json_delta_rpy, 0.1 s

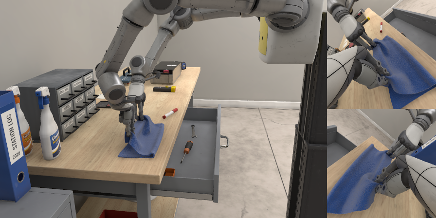R 629 58 231, 0 0 -100, -2 100 0, 0, tips 17 40 135, 28 56 136, 5 55 136, -11 47 60. L 626 227 231, 0 0 -100, -2 100 0, 0, tips 17 -39 135, 29 -52 135, 6 -54 136, -12 -46 60. Camera 282 1288 688, 18 -93 -32, -98 -18 -3

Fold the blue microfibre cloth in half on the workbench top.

{"left": {"position": {"x": -0.4, "y": -0.1, "z": 0.1}}}
